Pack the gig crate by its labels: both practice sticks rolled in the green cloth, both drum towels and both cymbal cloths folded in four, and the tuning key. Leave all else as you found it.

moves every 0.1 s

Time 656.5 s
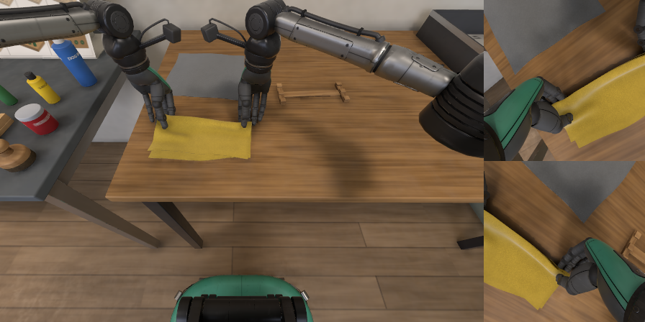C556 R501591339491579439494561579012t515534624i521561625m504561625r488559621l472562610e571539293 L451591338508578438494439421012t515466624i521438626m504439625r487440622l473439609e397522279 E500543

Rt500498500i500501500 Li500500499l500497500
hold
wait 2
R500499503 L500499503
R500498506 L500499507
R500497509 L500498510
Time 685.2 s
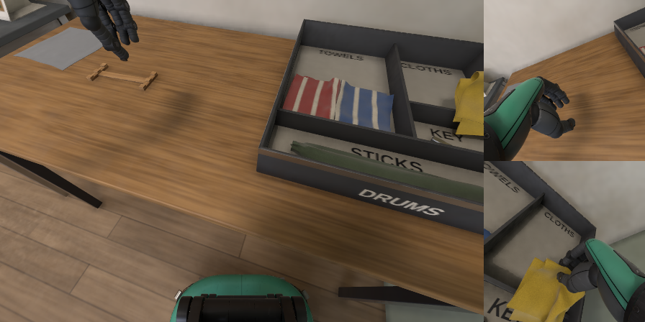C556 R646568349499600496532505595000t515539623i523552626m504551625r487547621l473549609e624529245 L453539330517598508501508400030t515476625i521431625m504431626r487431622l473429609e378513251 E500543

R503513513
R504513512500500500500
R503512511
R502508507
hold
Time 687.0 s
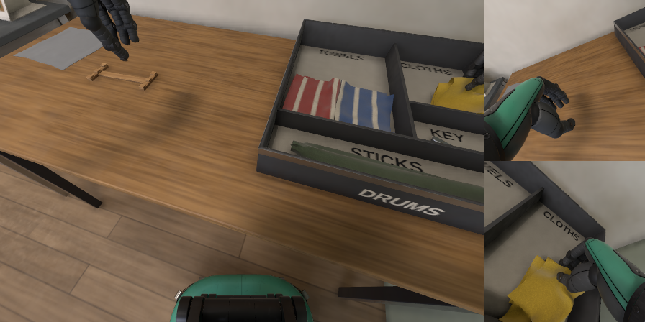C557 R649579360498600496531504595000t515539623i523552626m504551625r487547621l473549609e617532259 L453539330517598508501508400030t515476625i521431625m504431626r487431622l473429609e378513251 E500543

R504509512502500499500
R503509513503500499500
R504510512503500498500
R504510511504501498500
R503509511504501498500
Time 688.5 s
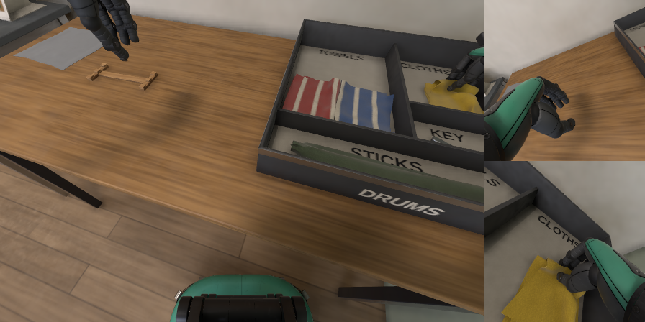C557 R653588371502600508532492595000t515540623i523552626m504551625r487547621l473549609e611537268 L453539330517598508501508400030t515476625i521431625m504431626r487431622l473429609e378513251 E500543

R501505503501500499500
hold
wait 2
Ri497487495
Rt502512495i497492497m500498498r500503501l499504500
Rt501501499i498502499m500505500r500510501l499510500
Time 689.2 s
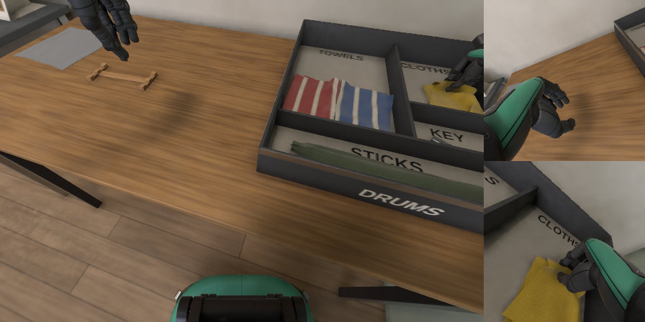C557 R653589372503600508532491594000t515540623i522553626m504552625r487548622l472550609e610538269 L453539330517598508501508400030t515476625i521431625m504431626r487431622l473429609e378513251 E500543

Rt501493501i500511500m500510500r500514500l499513501
Rt501491501m500510500l500508500
Ri500507500r500506500l500506500
Ri500501500l501504499
Rm500500501
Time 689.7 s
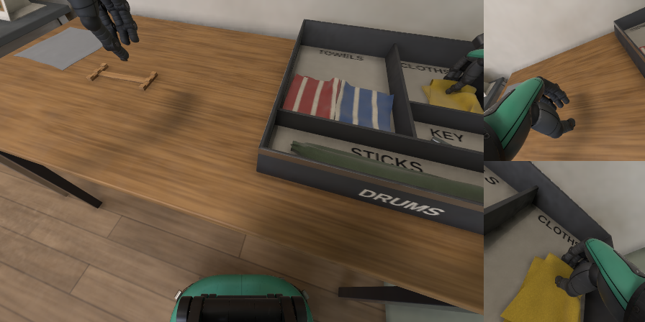C557 R653589372503600508532491594017t515531624i521563626m504563625r487562622l472564609e610538269 L453539330517598508501508400030t515476625i521431625m504431626r487431622l473429609e378513251 E500543

hold
hold
R501498504502500500500
R503496508505500499500
R504494511507500498500
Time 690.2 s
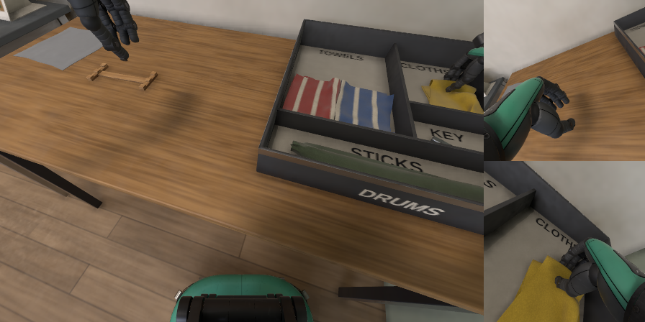C557 R654588374504599513531487594017t515531624i521562626m504562626r487562622l473565609e609538270 L453539330517598508501508400030t515476625i521431625m504431626r487431622l473429609e378513251 E500543

R504492511508500497500
R503487510509500497500
R503482508510500496500
R503478507510500497500
R502475505509500497500
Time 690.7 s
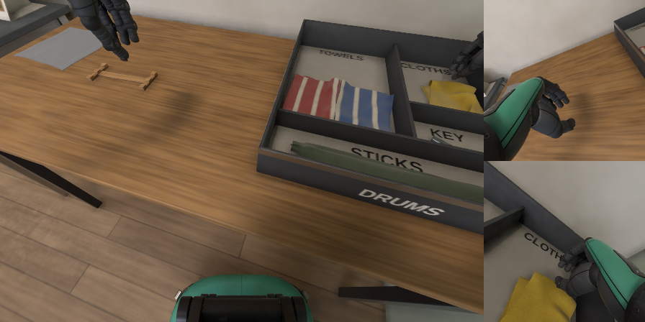C556 R656581380509596528530471591017t515531624i521562626m504562626r487562622l473565609e611538267 L453539330517598508501508400030t515476625i521431625m504431626r487431622l473429609e378513251 E500543

R499473501
R496472495
R493472488e514486482
R490471483499500501500
R487469476497500501500
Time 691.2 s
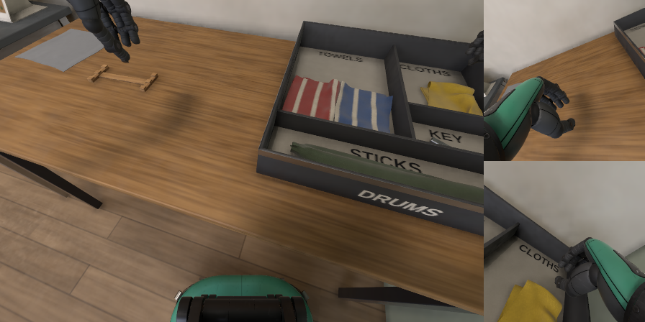C556 R652567376510595530530468590017t515531624i521562626m504562626r487562622l473565609e617533259 L453539331517598508501508400030t515476625i521431625m504431626r487431622l473429609e378513251 E500543

R485471474495500502500
R489479482
hold
hold
hold
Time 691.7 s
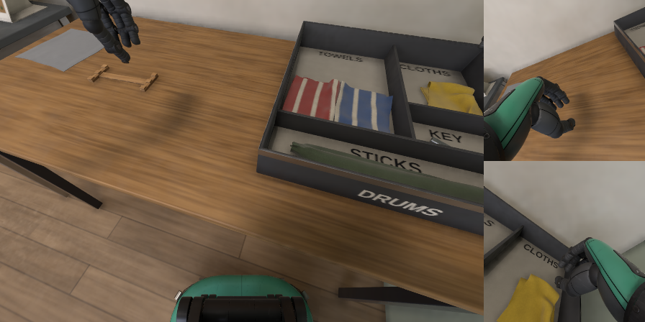C556 R649561369509596526531472591017t515531624i521562626m504562626r487562622l473565609e621531252 L453540331517598508501508400030t515476625i521431625m504431626r487431622l473429609e378513251 E500543

hold
R495495485497500501500
R491492472494500502500
R489490463493500502500
R489490464493499502500
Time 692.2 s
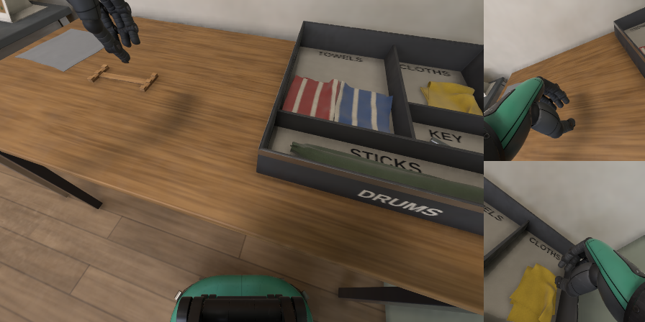C556 R645558359507598520531479593017t515531624i521562626m504562626r487562622l473565609e623530245 L453539331517598508501508400030t515476625i521431625m504431626r487431622l473429609e378513251 E500543

R489490464492500503500
R489490464492500503500
R488489464492500503500
R489490466493499503500
R493493478495500502500
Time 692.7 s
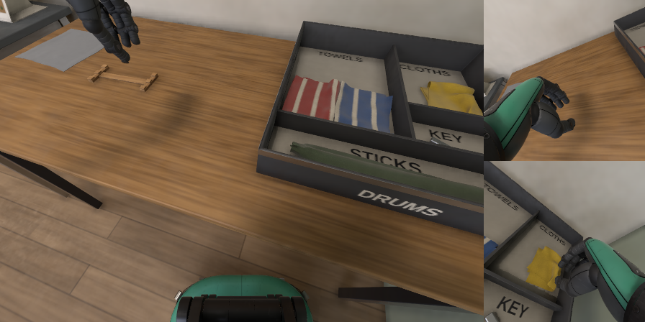C556 R640553341503600508532491595017t515531624i521562626m504562626r487562622l473565609e626528233 L453540331517598508501508400030t515476625i521431625m504431626r487431622l473429609e378513251 E500543

hold
hold
hold
hold
hold
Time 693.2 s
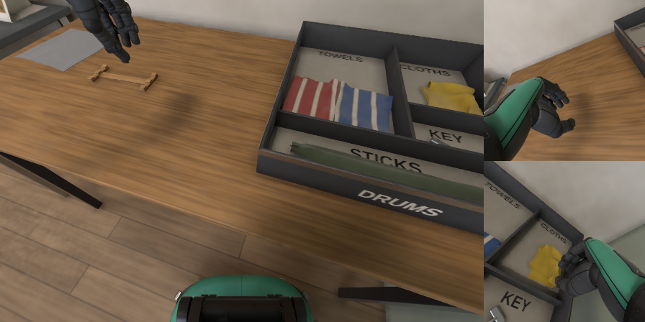C556 R639553340502600507532493594017t515531624i521562626m504562626r487562622l473565609e626528232 L453540331517598508501508400030t515476625i521431625m504431626r487431622l473429609e378513251 E500543

Rt499493502i500511501m500504500r500501500
Rt498471502i500534498m500523501r500512501l499505501
Rt498452495i500553489m500547495r500530500l498517500
Rt500448484i499547485m500556485r500555489l494537493
Rt499463482i500532484m501538485r501550484l497547480
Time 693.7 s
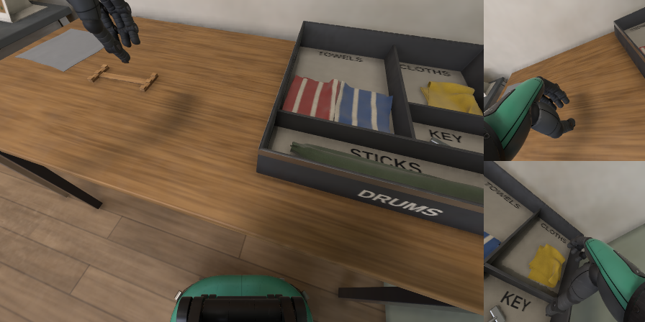C556 R639553340502600507532493594096t514476617i521619615m503617617r487608618l468595606e626528232 L453540331517598508501508400030t515476625i521431625m504431626r487431622l473429609e378513251 E500543

Rt501480486i500515490r501531486l500535480
Rt501492493m500509494
Ri500502498r500506495l501508491
R500501502t501503503i500497503m500498502r500499501l502501498
R502509516499500498500t500502501i500499501m500498501l501500500
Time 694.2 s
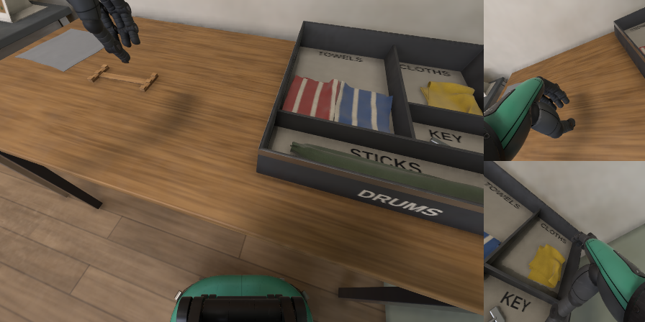C556 R640553341502600507532493594096t515465609i521628609m504628611r488628607l471621589e626528233 L453540331517598508501508400030t515476625i521431625m504431626r487431622l473429609e378513251 E500543

R504518531499500496500t500507504i500496502m500496502
R505525538498499495500t500502502i500499501m500499500
R505526535499500496500t500505504i500496503m500498501
R504525529499500496500t500499500i500500501m500500501e491502527
R502525523500500496500t500502501i500499501
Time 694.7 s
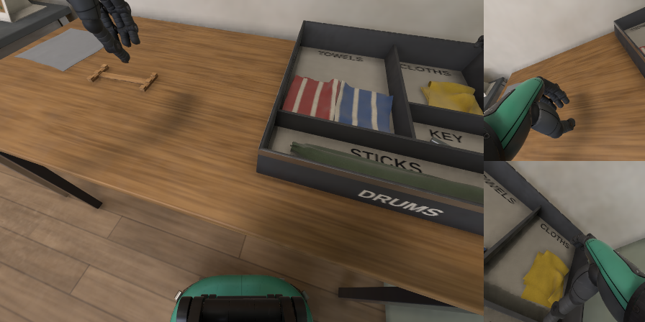C556 R642565357509600503531494595096t515470612i521625611m504626612r488626609l470621588e623530247 L453539331517598508501508400030t515476625i521431625m504431626r487431622l473429609e378513251 E500543

R502524518500500496500t500507504i500496502m500498501
R501526514t500499499i500499500m500499500
R501527512499500498500t500496498i500501499
R500527510499500498500m500501500
R500527507499500498500i500501500
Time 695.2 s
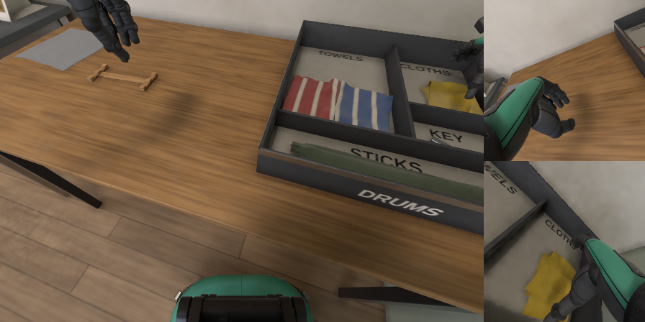C556 R643577363512599502531494595096t515469612i521624611m504625612r488626609l470621588e619532255 L453539330517598508501508400030t515476625i521431625m504431626r487431622l473429609e378513251 E500543

R501526504499501499500
R500517502
R501506501500500500500
R500499500
hold
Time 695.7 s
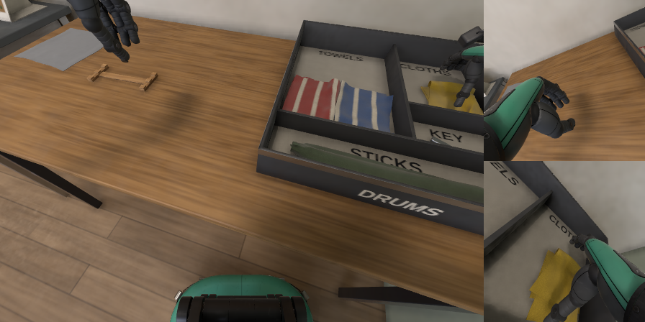C556 R643584365513599501531495595096t515468611i521625612m504625613r488626609l470621588e618534257 L453539331517598508501508400030t515476625i521431625m504431626r487431622l473429609e378513251 E500543

hold
R500508501
R499515502499500500500
R499519502
R499516502
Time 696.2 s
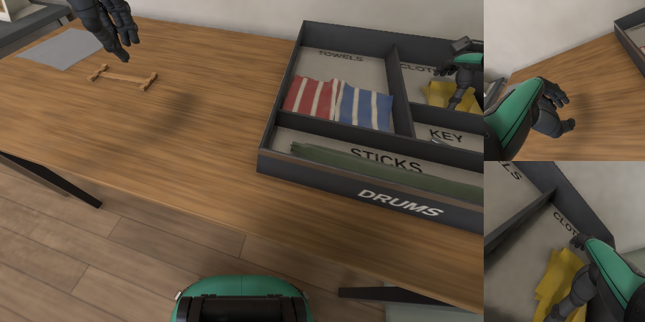C556 R643590365513599500531496595096t515468611i521625612m504625613r488626609l470621588e617536258 L453539330517598508501508400030t515476625i521431625m504431626r487431622l473429609e378513251 E500543

R500513500
R500510500
R501507500
R500505500
R500503500
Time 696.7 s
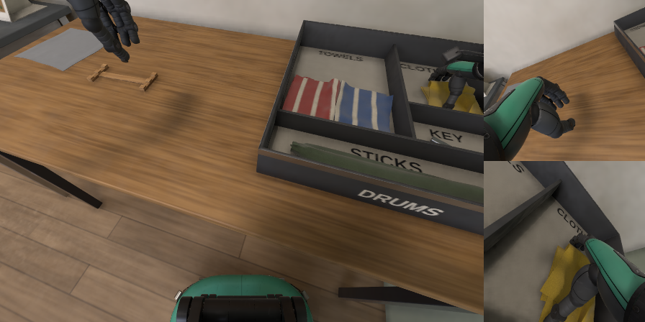C556 R643594365513599500531496595096t515468611i521625612m504625613r488626609l470621588e617538259 L453539330517598508501508400030t515476625i521431625m504431626r487431622l473429609e378513251 E500543

hold
hold
R499498499500501500500t500504502i500497502m500497502r500497502l501497503
R499496498500502500500t500506504i500495504m500495504r500495504l501495505
R499496498i500495504
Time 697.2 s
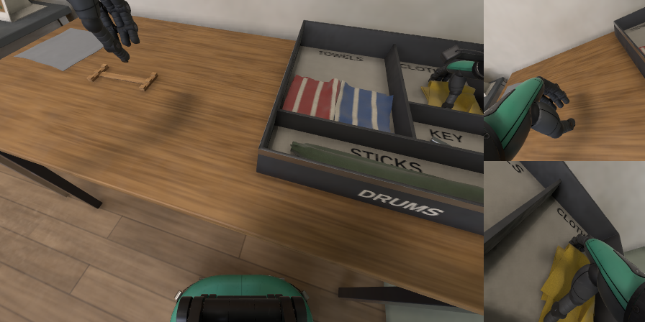C556 R643593365513599500533496594096t515472614i521621614m504622615r488622612l471618592e617537259 L453539330517598508501508400030t515476625i521431625m504431626r487431622l473429609e378513251 E500543

Ri500496503m500496503r500496503
hold
Rt500501501
Rt500499499i500498501r500495503l500495504
R500499499t500504501i500496502m500498501r500494504l500494505
R499499497500501500500t500508503i500494503m500496501r500494504l500494505
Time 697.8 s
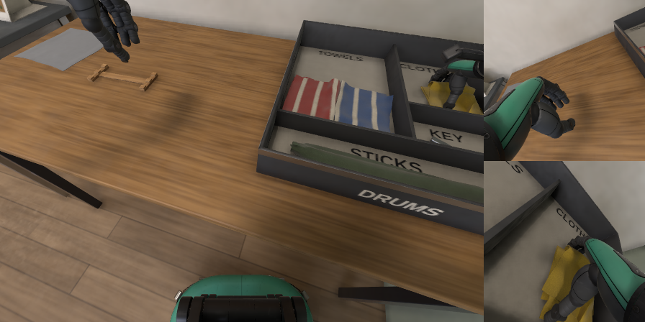C556 R643593365513599500533496594096t515475615i521616617m504618618r488615616l471612596e617537258 L453539330517598508501508400030t515476625i521431625m504431626r487431622l473429609e378513251 E500543

R499498496m500497502
R499497495500501500500t501506503i500496502m500497502r499498502l501498502
R499498496500501500500i500497502r499498502l500498501
R499499498t500504502i500497502m500497502r500497502l500497502
Rt500504502i500497502m500497502r500497501
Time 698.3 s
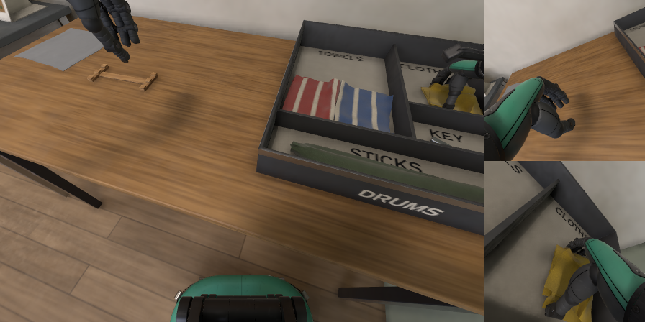C556 R642592363513599500534496594096t515483619i521610621m504613621r487611620l472606601e618537256 L453539331517598508501508400030t515476625i521431625m504431626r487431622l473429609e378513251 E500543

Rt500504502i500496502m500497502r500497501l500499500
Rt500505502i500496502m500496502r500497501l500499501
Rt500505502i500496502m500496502r500496501
Rl499500500
Rt500501500m500498501r500497500l500499501
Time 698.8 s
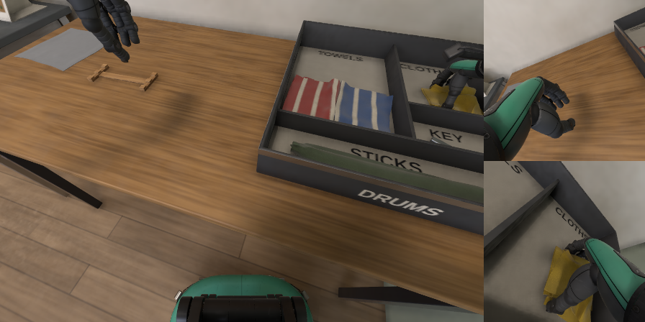C556 R642592363513599499534496594096t514488622i521605624m504608624r487605621l472603603e618537257 L453539331517598508501508400030t515476625i521431625m504431626r487431622l473429609e378513251 E500543

Rt501500500r500497500l500498501
Ri500498501m500497501r500496500l500497502
R500499500i500499501m500498501
R500495501t501499501
R501490501r500498500
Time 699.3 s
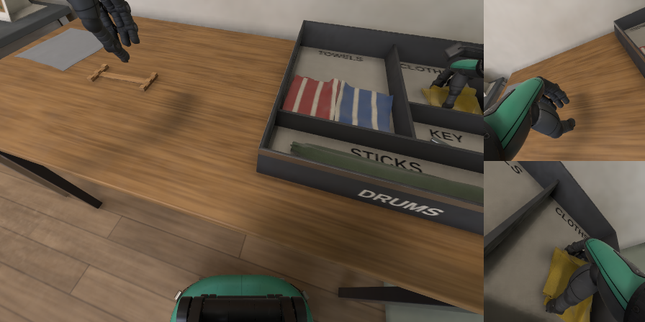C556 R642592363513599499534496594096t515488622i521604625m504605625r488601621l472600605e618537257 L453539331517598508501508400030t515476625i521431625m504431626r487431622l473429609e378513251 E500543

R500485501
R500479500m500499500l500499500e502491498
R500474498501500501500i500504499m500503500r500509500l500505497e503489496
R501469496501499502500t500496497i500503498m500507497r500512498l500510494
R501464495502498502500i500503498l500508495
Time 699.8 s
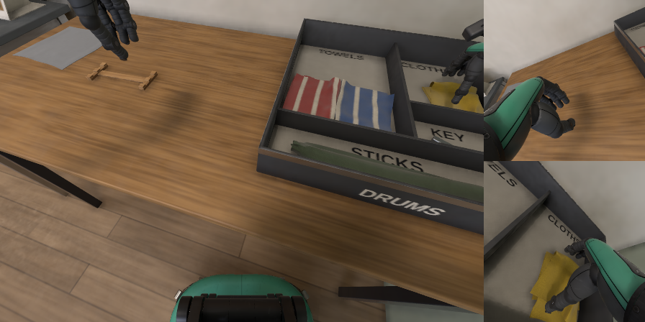C557 R642580362512599500534495594096t516486622i521604625m504608624r488608621l472605602e619532255 L453539330517598508501508400030t515476625i521431625m504431626r487431622l473429609e378513251 E500543

R500465492502498503500t499496498i500507497m500503498r500504498l500504497
R500467488502499503500t500498500
R498471483501499503500
R497473477502499503500t501500500i500501499
R495476472502499504500t499500500i500501499
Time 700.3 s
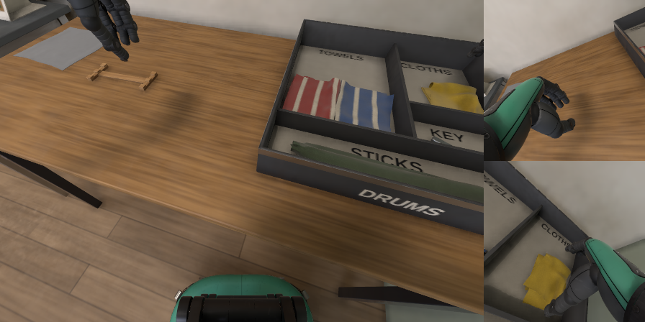C557 R641565356507600504532494595096t516483621i521606624m504611622r487612619l472609599e623529247 L453539330517598508501508400030t515476625i521431625m504431626r487431622l473429609e378513251 E500543

R494476467502499505500t499500500i500501499
R493480470501499504500i501506497
R496489482i501507497
R498497495500500501500
Ri500501499
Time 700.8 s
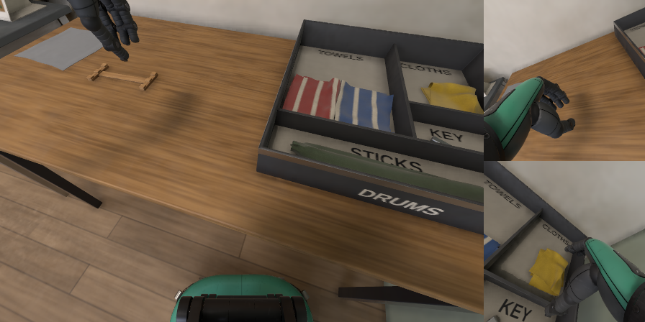C556 R639557345503600507531493595096t515483621i521606624m504611622r487612619l472609599e626528236 L453539330517598508501508400030t515476625i521431625m504431626r487431622l473429609e378513251 E500543

Ri500501499
Ri500501499
Rt500501500
Rt500502501m500499501r500499500
Rt500504502m500497502r500498501l500499501
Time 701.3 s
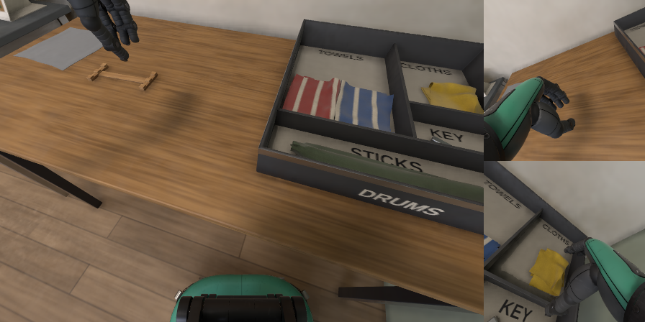C556 R639557345502600507531493595096t515483621i521603625m504611622r487612619l472609599e626528236 L453539330517598508501508400030t515476625i521431625m504431626r487431622l473429609e378513251 E500543

Rt500505502i500503499m500496502r500496502l500498502
Rt500504501m500496502r500496502l500496503
hold
hold
hold
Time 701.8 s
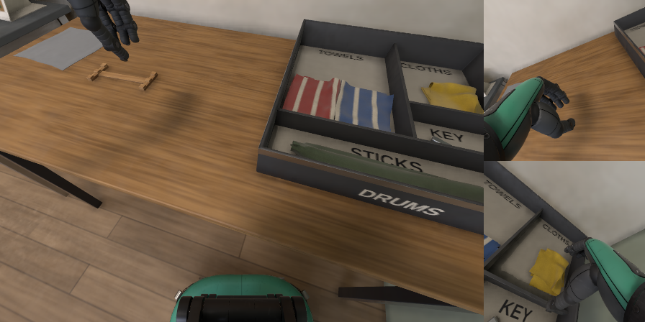C556 R639557345502600507531493595096t515488623i521604625m504606625r488607621l472605602e626528236 L453539330517598508501508400030t515476625i521431625m504431626r487431622l473429609e378513251 E500543

Rt500499500
R502503502501502499500t500511502i500496501m500496500r500495500l500497502
R506509506505506497500t500517502i500491501m500490500r500489500l500493504
R510516510508509495500t500516501i500491500m500488500r500487500l501491504
R511519511509510494500t500512500m500488500r500487500l501491504
R509519510509509493500t500511500i500498498m500488500r500487500l500492503
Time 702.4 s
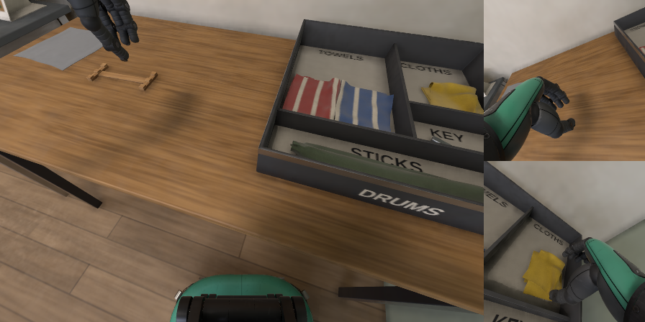C556 R642562349509599515540483590071t515506625i521592626m504593625r488592621l473595607e626529235 L453539330517598508501508400030t515476625i521431625m504431626r487431622l473429609e378513251 E500543

R508519509508507494500t500514500i500494499m500488500r500487500l500491502
R508518508506506495500t500513500i500490500m500488500r500488500l500488501
R507518507504505497500t500510500i500489500m500488500r500488500l500487500
R505518506503503498500t500509500i500489500m500488500r500488500l500488500
R504517505t500509500i500489500m500488500r500488500l500487500
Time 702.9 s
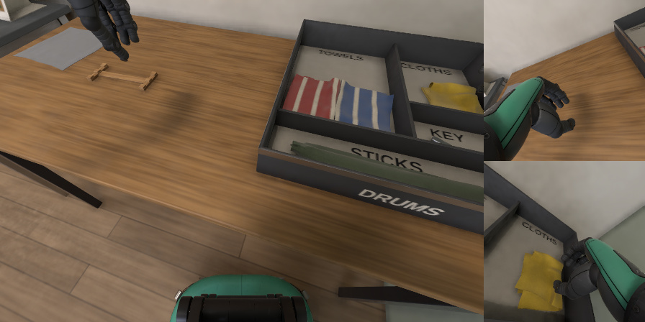C557 R646572353518596522547472583037t515524625i521579626m504573625r488571621l472576609e626531236 L453539330517598508501508400030t515476625i521431625m504431626r487431622l473429609e378513251 E500543

R504517505t500510500i500487500m500488500r500488500l500487500
R504517504t500509500i500487500m500488500r500490500l500488500
R503517503500500499500t500503500i500486500m500494500r500495500l500495500
R502517502t500503500i500493500m500496500r500498500l500497500
R501515502t500502499i500498499
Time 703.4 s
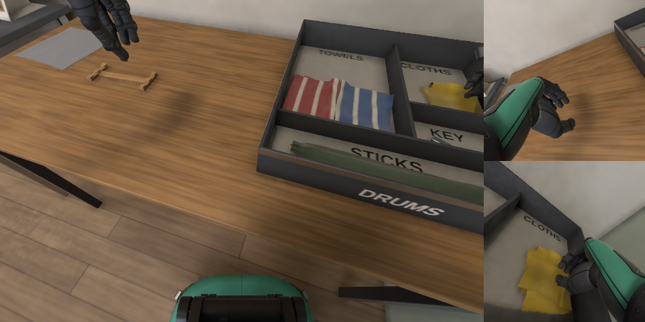C557 R648580355519595523547471583010t515534625i521559626m504559626r488559621l472561609e625533239 L453539330517598508501508400030t515476625i521431625m504431626r487431622l473429609e378513251 E500543

R501514501t500502500i500498500
R501512501t500501500i500498500l500499500
R501511501
R500510501
R500510500
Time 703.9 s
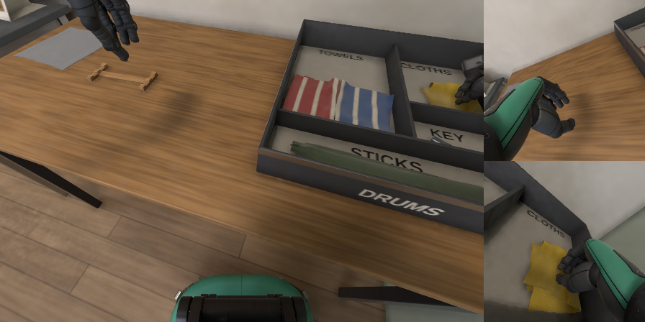C556 R648587356519595523547471583006t515536625i521557626m504558626r488558622l472560609e625534240 L453539330517598508501508400030t515476625i521431625m504431626r487431622l473429609e378513251 E500543

R501509500
R501507500
R501504501
R501501503
R502501505e498498507
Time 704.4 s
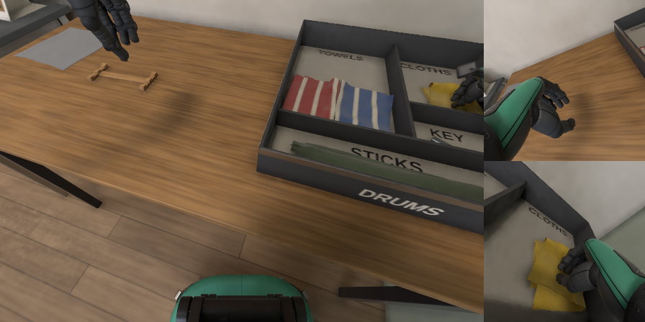C556 R649590357519595523547471583006t515537624i521557626m504558626r488558622l472560609e625535241 L453539330517598508501508400030t515476625i521431625m504431626r487431622l473429609e378513251 E500543

R502501508t500499500
R503500511
R503501513
R503501512
R502501507
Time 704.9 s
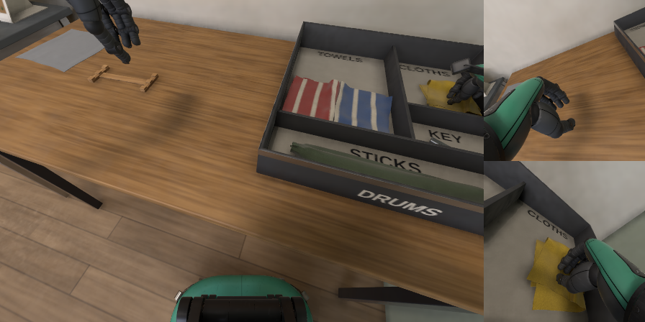C556 R650590361519596523547471583006t515537624i521557626m504558626r488558622l472560609e623536247 L453540331517598508501508400030t515476625i521431625m504431626r487431622l473429609e378513252 E500543

hold
hold
R503501507
R505501515
R506500519t501498501
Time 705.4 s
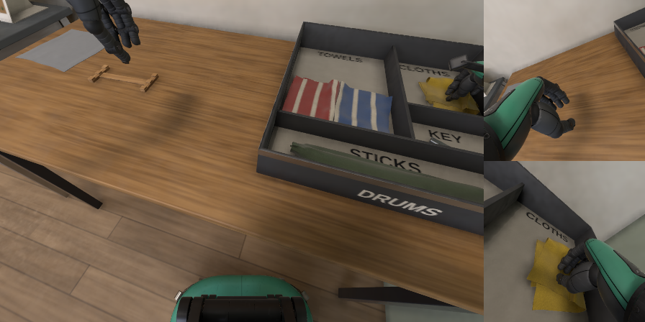C556 R651590365519596523547471583006t515537624i521557626m504558626r488558621l472560609e621537251 L453540331517598508501508400030t515476625i521431625m504431626r487431622l473429609e378513252 E500543

R505500519
R506500519
R505501520t501499500
R505501521
R505501522
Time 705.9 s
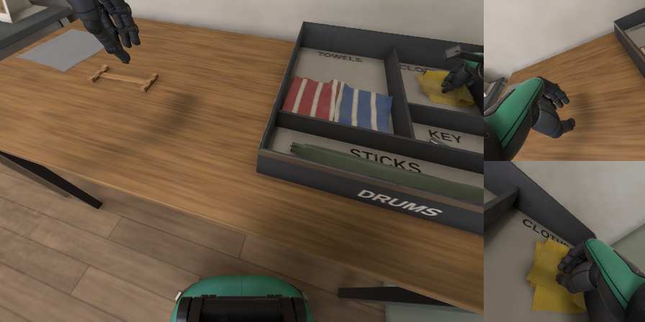C556 R654590376519596522547471583006t515536624i521557626m504558626r488558621l472560609e615539261 L453540331517598508501508400030t515476625i521431625m504431626r487431622l473429609e378513252 E500543

R506500522
R505500520
R503500512
R502500505
hold
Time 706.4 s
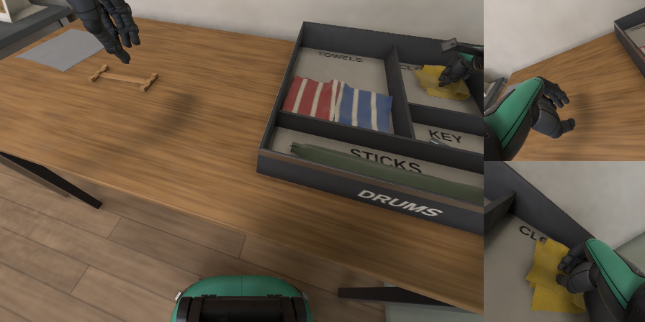C556 R656590382519596523547471583007t515536624i521557626m504558626r488558621l472560609e607540271 L453540331517598508501508400030t515476625i521431625m504431626r487431622l473429609e378513251 E500543

hold
hold
R500495500
R500488499t500501500
R500481498
R498477496e510488492
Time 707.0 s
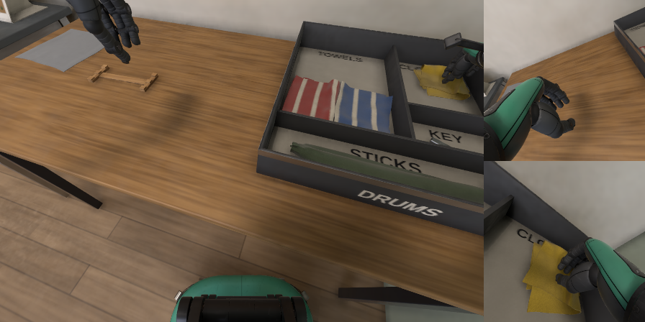C556 R655586382519595523547471583006t516536624i521557626m504558626r488558622l472560609e609539270 L453540331517598508501508400030t515476625i521431625m504431626r487431622l473429609e378513251 E500543

R494472492499499501500t499500500
R490468488498497502500
R487466483498495503500
R485468480497494504500
R485470478496494504500
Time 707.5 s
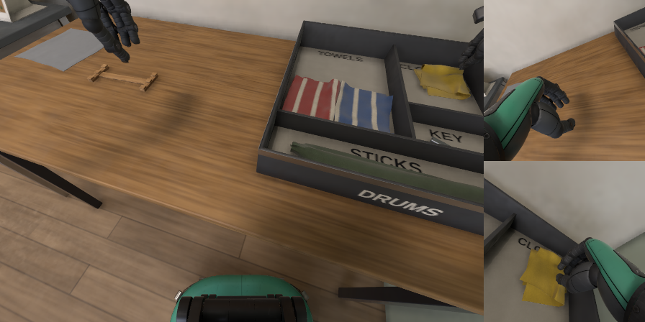C556 R650571375515597521543474586006t515536624i521557626m504557626r488558622l472560609e616532261 L453539331517598508501508400030t515476625i521431625m504431626r487431622l473429609e378513251 E500543

R486473479496495504500
R487475478496495504500
R487477477496495504500
R487479476495495504500
R487482477495495504500
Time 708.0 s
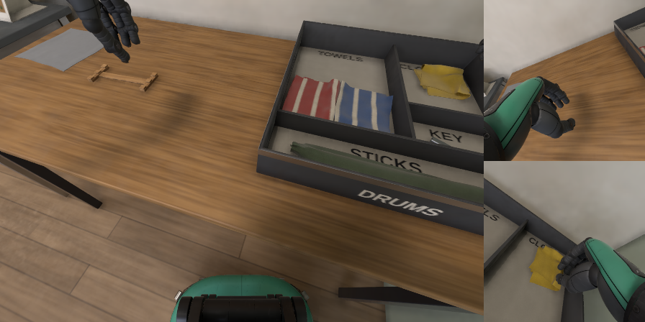C556 R643559364508598516537482591006t515536624i521557626m504557626r488558622l472560609e621529251 L453539331517598508501508400030t515476625i521431625m504431626r487431622l473429609e378513251 E500543

R491490484
hold
R500499499
hold
hold
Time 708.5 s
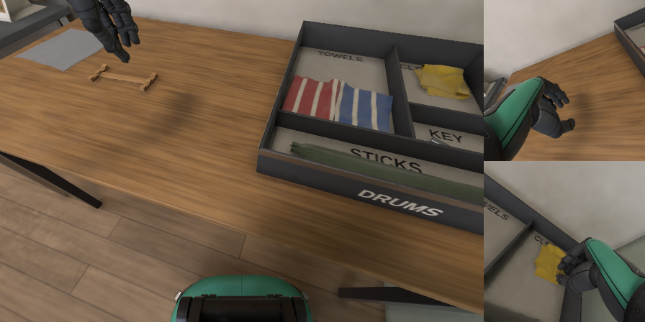C556 R641557360505599513535486593006t515536624i521557626m504557626r488558622l472560609e622528248 L453539331517598508501508400030t515476625i521431625m504431626r487431622l473429609e378513251 E500543

hold
R481494500500497501500t500498500i500502500m500502500r500502500l500502500 L499500501t500502500i500498500m500498500r500498500l500498500
R462489500500495501500t500492500i500508500m500508500r500508500l500508500 L499501502501501500500t500507500i500493500m500493500r500492500l500492500
R449485499500494501500t500487500i500513500m500513500r500509500l500512500 L498502502t500513500i500488500m500488500r500488500l500490500
R449486497500495501500t500483500i500516500m500514500r500513500l500514500e501495498 L497503502501501501500i500490500m500490500r500490500l500492500
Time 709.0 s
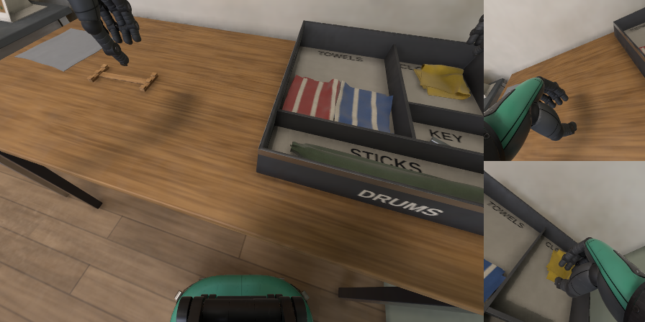C556 R629553360504599513530486594021t515529624i521565626m504565626r488565621l472567609e623528248 L452540331517598509500509400044t515482625i521423625m504424626r487423622l473421610e378513251 E500543

R449488496501495502500t500482500i500517500m500515500r500516500l500514500 L497503502501501501500l500494500
R450490495500495502500m500512500l501509500 L498502502
R449489495500494502500r500508500l501506500 L499500502501501500500
R448490495500495502500l500505500 L500501502
R448492495500495502500r500502500 L499502502501501500500
